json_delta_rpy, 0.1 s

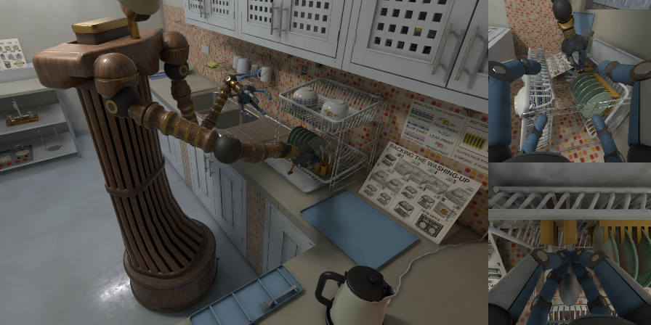R 844 240 123, 59 64 -48, -28 73 62, 6, tips 0 -10 179, 10 2 180, 1 16 179, -15 -1 179. L 498 411 322, 78 -55 -32, -61 -52 -59, 130, tips 0 75 179, 74 0 179, 0 -75 179, -74 0 179. Base. Camera 798 -1179 980, -20 82 -54, 97 24 0

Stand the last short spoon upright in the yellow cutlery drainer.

{"right": {"position": {"x": 0.1, "y": 0.9, "z": 1.7}, "rotation": {"roll": -1.0, "pitch": 0.6, "yaw": 0.0}, "grip": 0.00, "thumb": {"thumb_x": 0.0, "thumb_y": 1.4, "thumb_z": -0.6}, "index": {"index_x": -2.4, "index_y": 0.1, "index_z": -0.5}, "middle": {"middle_x": -0.4, "middle_y": -1.8, "middle_z": -0.4}, "ring": {"ring_x": 1.8, "ring_y": -0.1, "ring_z": -1.0}}, "left": {"grip": 0.67}}
